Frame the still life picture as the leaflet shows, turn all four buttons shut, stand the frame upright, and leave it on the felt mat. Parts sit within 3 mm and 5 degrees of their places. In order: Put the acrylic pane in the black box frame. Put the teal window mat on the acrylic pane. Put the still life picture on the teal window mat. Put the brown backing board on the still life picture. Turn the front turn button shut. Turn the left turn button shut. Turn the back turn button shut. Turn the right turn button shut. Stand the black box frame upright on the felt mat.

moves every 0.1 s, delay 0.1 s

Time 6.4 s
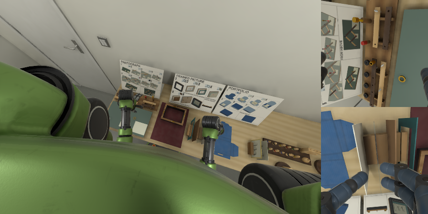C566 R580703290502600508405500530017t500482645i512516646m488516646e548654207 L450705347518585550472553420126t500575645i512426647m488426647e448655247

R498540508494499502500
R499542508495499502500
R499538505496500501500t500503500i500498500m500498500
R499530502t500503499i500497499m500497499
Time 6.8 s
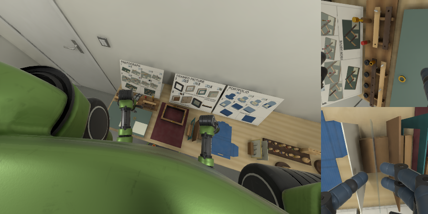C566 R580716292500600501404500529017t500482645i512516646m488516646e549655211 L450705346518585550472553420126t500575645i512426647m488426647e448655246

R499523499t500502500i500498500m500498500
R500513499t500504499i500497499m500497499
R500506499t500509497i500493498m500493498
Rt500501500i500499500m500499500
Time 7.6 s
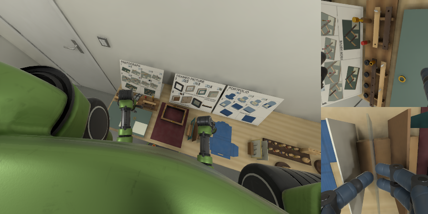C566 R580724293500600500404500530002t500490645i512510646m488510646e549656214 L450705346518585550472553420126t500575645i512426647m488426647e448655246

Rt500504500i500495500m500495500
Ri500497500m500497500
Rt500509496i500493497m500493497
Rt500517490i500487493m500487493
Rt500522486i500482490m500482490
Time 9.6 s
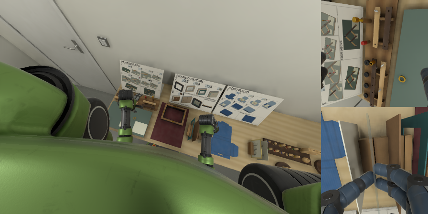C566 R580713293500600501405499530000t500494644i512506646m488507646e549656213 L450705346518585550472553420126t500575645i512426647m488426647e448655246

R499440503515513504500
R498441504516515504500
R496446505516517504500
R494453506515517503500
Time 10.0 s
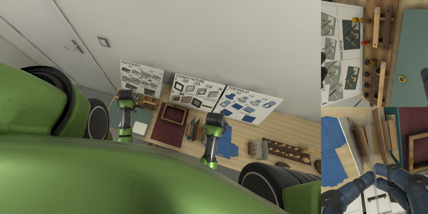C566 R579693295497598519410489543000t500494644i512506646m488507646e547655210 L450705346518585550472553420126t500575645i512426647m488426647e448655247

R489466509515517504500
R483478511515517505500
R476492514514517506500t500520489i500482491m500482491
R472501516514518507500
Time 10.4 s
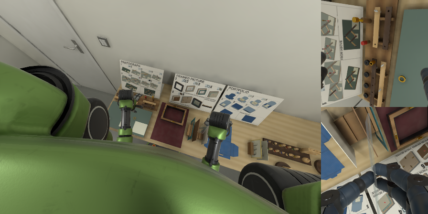C566 R575682299498593537422475558000t500494644i512506646m488507646e548655209 L450705346518585550472553420126t500575645i512426647m488426647e448655246

R469510519513518508500
R467517520513517510500
R465523522513517510500
R464527523513517511500
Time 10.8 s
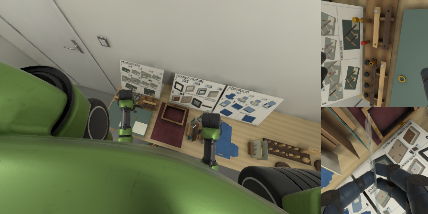C566 R564685306499586552439459567000t500494644i512506646m488507646e551654206 L450705346518585550472553420126t500575645i512426647m488426647e448655247

R463531524513517511500
R462534524512517511500
R461536523512517511500
R460538523512517511500
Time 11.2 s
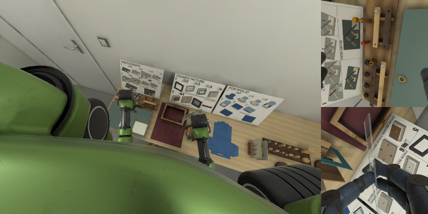C566 R551696315501577564460442571000t500494644i512506646m488507646e555654207 L450705346518585550472553420126t500575645i512426647m488426647e448655247

R460538522513517511500
R460538521513517510500
R461537519513518509500
R462536517512518509500
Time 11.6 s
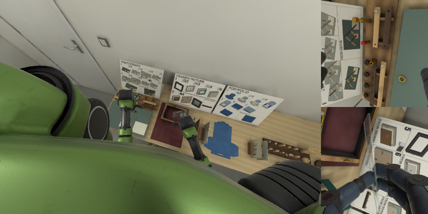C566 R537709323508567574482428567000t500494644i512506646m488507646e559655212 L450705346518585550472553420126t500575645i512426647m488426647e448655246

R464533514512518509500
R467530512512518509500
R471526510512518508500
R477521507511517508500
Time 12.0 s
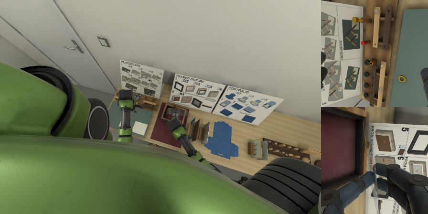C566 R526721328520557580504418557000t500494644i512506646m488507646e559657220 L450705346518585550472553420126t500575645i512426647m488426647e448655246

R486513504507512506500
hold
hold
hold
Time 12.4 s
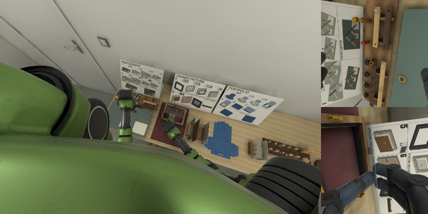C566 R521725330527552581517415549000t500494644i512506646m488507646e557657225 L450705346518585550472553420126t500575645i512426647m488426647e448655246

hold
R500502501
R500505504500500499500t500519490
R500507505
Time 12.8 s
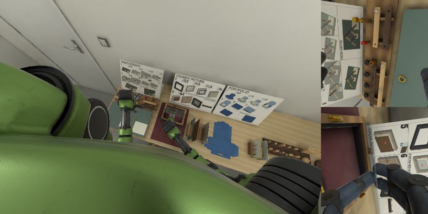C566 R521726330527552581517415549000t500494644i512506646m488507646e556657226 L450705346518585550472553420126t500575645i512426647m488426647e448655246

R500506505500501499500
hold
hold
hold
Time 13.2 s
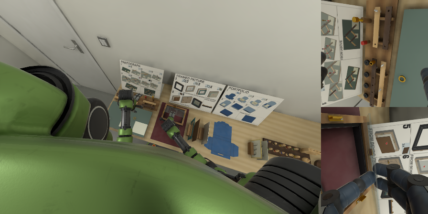C566 R521727332528552581516415549000t500494644i512506646m488507646e555658228 L450705346518585550472553420126t500575645i512426647m488426647e448655246

hold
R501503501
R502506503
R502509504
R502509503t500514493i500486493m500486493
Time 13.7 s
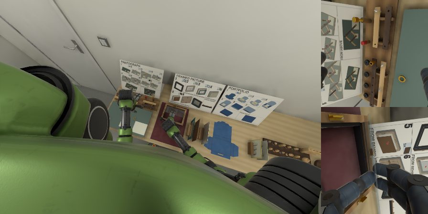C566 R521729333528552581516415549000t500494644i512506646m488507646e554658228 L450705346518585550472553420126t500575645i512426647m488426647e448655246

R501507502t500505498i500495498m500495498
Rt500499500i500501500m500501500
Rt500498500i500502500m500502500
Rt500498500i500502500m500502500
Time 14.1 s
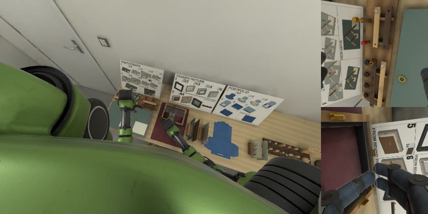C566 R522731334528552581516415549000t500492644i512508646m488508646e554658230 L450705346518585550472553420126t500575645i512426647m488426647e448655246

hold
R500500499t500497500i500503500m500503500
R500502499496500502500t500497500
R500505498492499504500t500497500i500504500m500504500
R500509498489499505500t500495500i500505500m500505500
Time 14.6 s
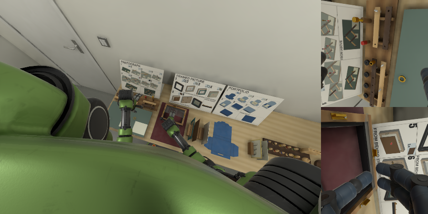C566 R522732333527554579517416552006t500488644i512511646m488511646e553658230 L450705346518585550472553420126t500575645i512426647m488426647e448655246

R499512497488500505500t500495501i500505500m500505500
R499514496487500505500t500493501i500506500m500506500
R499514496487500504500t500494501
R499513495487500504500t500493500i500506500m500506500
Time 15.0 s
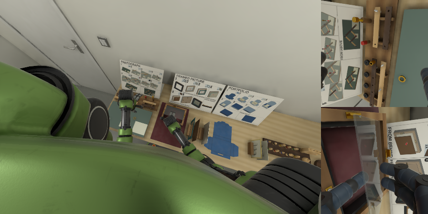C566 R521736332523567571522426563018t500482645i512517646m488517646e552658232 L450705346518585550472553420126t500575645i512426647m488426647e448655246

R498511495487500504500t500495500
R498508495487500505500t500493500i500506500m500506500
R499505496487500505500
R499503496485500505500t500498500
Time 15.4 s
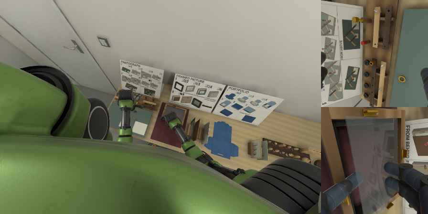C566 R521741331520578559525438574031t500474646i512523646m488523646e550657237 L450705346518585550472553420126t500575645i512426647m488426647e448655246

R499503495483500506500
R498501495483500506500
R499501494485500505500t500501500
R498500494488500504500
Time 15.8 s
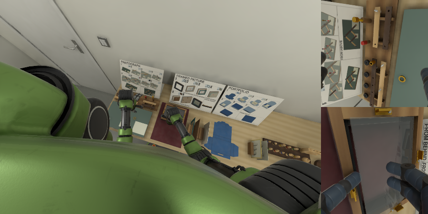C566 R520742329514589543528455585034t500473646i512525646m488525646e548657243 L450705346518585550472553420126t500575645i512426647m488426647e448655246

R498498493492500503500
R498492493t500501500
R499488492
R499490494
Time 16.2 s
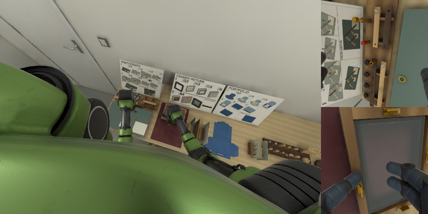C566 R519741327511593535530464588033t500474646i512525646m488525646e547656246 L450705346518585550472553420126t500575645i512426647m488426647e448655246

hold
R500498499
hold
hold
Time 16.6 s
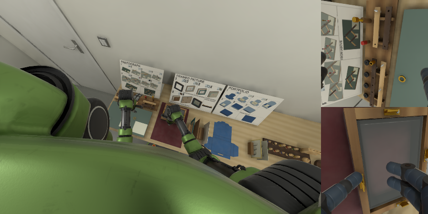C566 R519739326511593534530464588033t500474646i512525646m488525646e547657245 L450705346518585550472553420126t500575645i512426647m488426647e448655246

R502496497499494499500t500501500
R505494495499487498500t500504499i500498500m500498500
R509491493499481497500t500502500
R512489491499479496500t500504499i500497500m500497500
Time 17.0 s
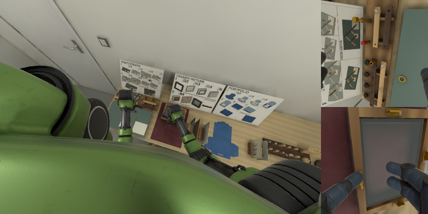C566 R520738325509593535521464591031t500476645i512524646m488524646e548657244 L450705346518585550472553420126t500575645i512426647m488426647e448655246

R515487490499478496500t500501500
R517485488499477496500t500503499i500498499m500498499
R519484487498477496500t500500501i500499500m500499500
R521482486498477496500t500502500i500498500m500498500
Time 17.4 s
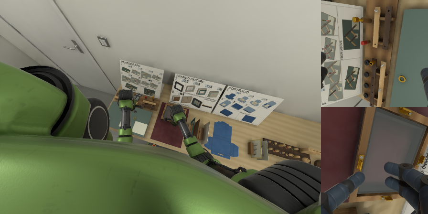C566 R525733322504594535494465593026t500479645i512521646m488521646e549657240 L450705346518585550472553420126t500575645i512426647m488426647e448655246

R522481486498477496500t500500501i500499501m500499501
R523481485498477496500t500503499i500498500m500498500
R523481484498477496500t500501500i500499500m500499500
R524480483498478496500t500504499i500498499m500498499
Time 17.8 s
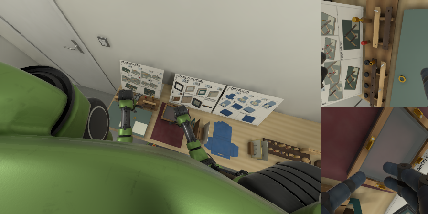C566 R533727317498594533466468589023t500480645i512520646m488520646e552658233 L450705346518585550472553420126t500575645i512426647m488426647e448655246

R525480483497478496500t500500501i500498500m500498500
R525481483497477496500t500502500m500498500
R525482483496477495500t500500501
R525483482495478495500t500504499i500498500m500498500
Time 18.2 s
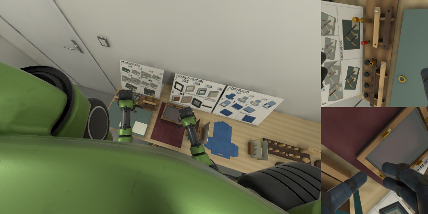C566 R541720312493596529442473577019t500481645i512518646m488518646e553657226 L450705346518585550472553420126t500575645i512426647m488426647e448655246

R525485483494478495500t500501500
R525487483493478495500t500504499i500497500m500498500
R524490484492479494500t500499500i500499500m500499500
R523492485491480494500
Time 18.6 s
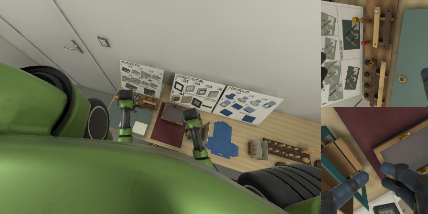C566 R550715306492598519422482560015t500484645i512516646m488516646e554657221 L450705346518585550472553420126t500575645i512426647m488426647e448655246

R521495486491480493500t500498501
R520497487491480494500
R516499489491481494500
R513500491492483494500
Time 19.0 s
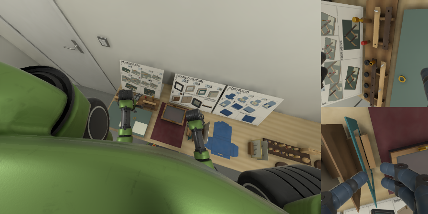C566 R558713301496600507409493540016t500482646i512516646m488516646e554657219 L450705346518585550472553420126t500575645i512426647m488426647e448655246

R508500494494489496500
hold
hold
hold
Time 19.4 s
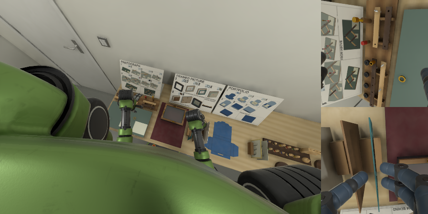C566 R561713299500600500404500529016t500482646i512516646m488516646e554657218 L450705346518585550472553420126t500575645i512426647m488426647e448655246

hold
R500506499
R500513499
R500519499
R500521500t500503500i500498501m500498501
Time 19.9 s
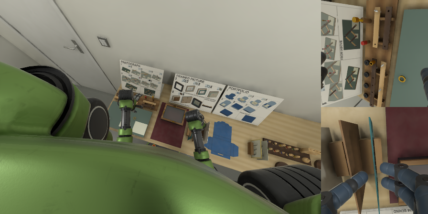C566 R561716299500600500404500529016t500482646i512516646m488516646e554657219 L450705346518585550472553420126t500575645i512426647m488426647e448655246

R500520499t500505499i500498500m500498500
R500517499t500502500i500498500m500498500
R499510499
hold
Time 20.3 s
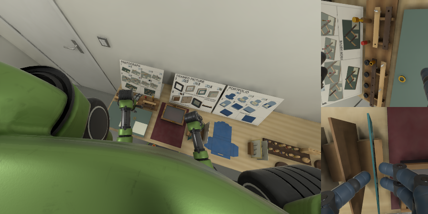C566 R561723299500600500404500529012t500486645i512514647m488515646e554657219 L450705346518585550472553420126t500575645i512426647m488426647e448655246

hold
R500500499t500505500i500496500m500496500
Ri500495500
Rt500506500m500495500
Rt500506500i500495500m500495500
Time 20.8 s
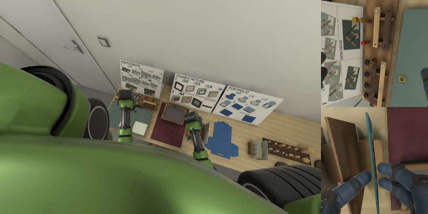C566 R560724299500600500404500529006t500488646i512512647m488512646e554657219 L450705346518585550472553420126t500575645i512426647m488426647e448655246

Rt500505500i500495500m500495500
Ri500495500m500495500
Rt500505497i500497498m500497498
Rt500514492i500490495m500490495
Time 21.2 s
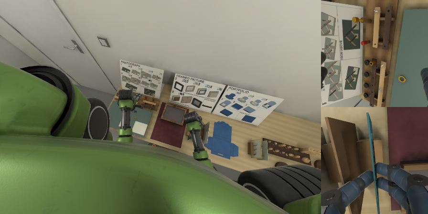C566 R561724299500600500404500529000t500492647i512508647m488508647e554657219 L450705346518585550472553420126t500575645i512426647m488426647e448655246

Rt500522486i500484491m500484491
Rt500523486i500482491m500482491
hold
Rt500521488
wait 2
R500493499
R500486499
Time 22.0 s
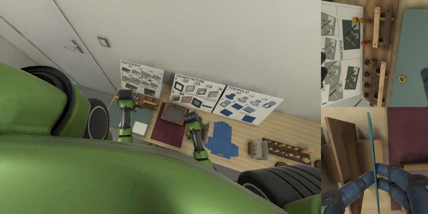C566 R560724299500600500404500529000t500494644i512507646m488507646e554657219 L450705346518585550472553420126t500575645i512426647m488426647e448655246

R500473499
R500463499501501500500
R498461501504505502500
R496465502508510504500
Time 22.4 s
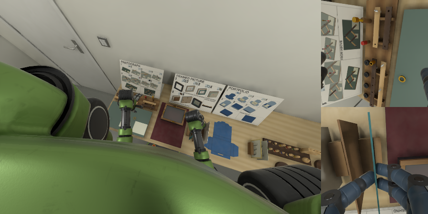C566 R560714299499600501405499530000t500494644i512507646m488507646e554657218 L450705346518585550472553420126t500575645i512426647m488426647e448655246

R493473504512515506500
R491480506513517507500
R488486508514518507500
R486491510513518507500
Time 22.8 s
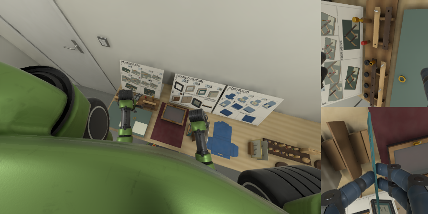C566 R558705301494599515412488545000t500494644i512507646m488507646e554656216 L450705346518585550472553420126t500575645i512426647m488426647e448655247

R484496511513518507500
R482499513513518507500
R480502514513518507500
R478505514513518507500
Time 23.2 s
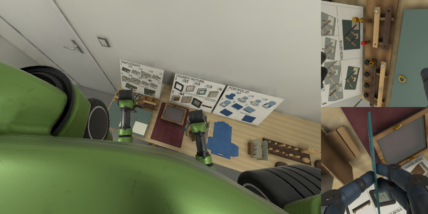C566 R552703306491594533425472560000t500494644i512507646m488507646e554656214 L450705346518585550472553420126t500575645i512426647m488426647e448655246

R477507515513518507500
R477509515513518508500
R477511516513518508500
R476513515513518508500
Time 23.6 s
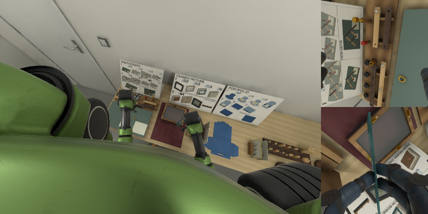C566 R544706312493587549442457569000t500494644i512507646m488507646e556656213 L450705346518585550472553420126t500575645i512426647m488426647e448655247

R476513516513518507500
R476514516512519508500
R476515516512519508500
R476516515512519508500
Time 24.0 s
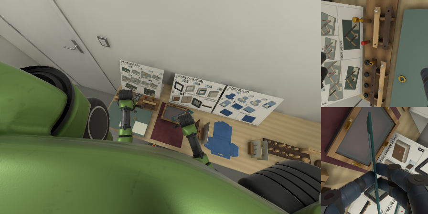C566 R536711318498578562463442572000t500494644i512507646m488507646e558656214 L450705346518585550472553420126t500575645i512426647m488426647e448655247

R477516514512518507500
R479516514512518507500
R480516513512519507500
R481516512512519508500t500520489i500482491m500482491
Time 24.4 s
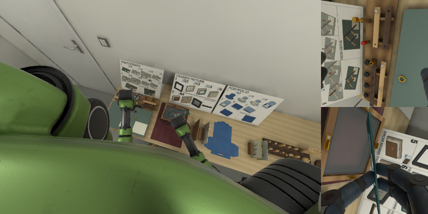C566 R528716324508569572484429569000t500494644i512507646m488507646e558656218 L450705346518585550472553420126t500575645i512426647m488426647e448655246

R483516510512519508500
R485515510512518508500
R488514508510518507500
R491513506508516506500
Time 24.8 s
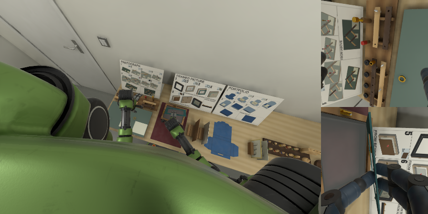C566 R523722328520559579506419559000t500494644i512507646m488507646e558657223 L450705346518585550472553420126t500575645i512426647m488426647e448655246

R495509503505511504500
hold
hold
R500499499501500501500
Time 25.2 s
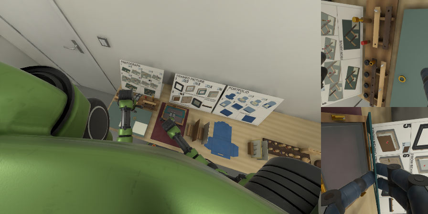C566 R521725330527555579517417553000t500494644i512507646m488507646e556657226 L450705346518585550472553420126t500575645i512426647m488426647e448655246

hold
hold
R501503501
R501506503
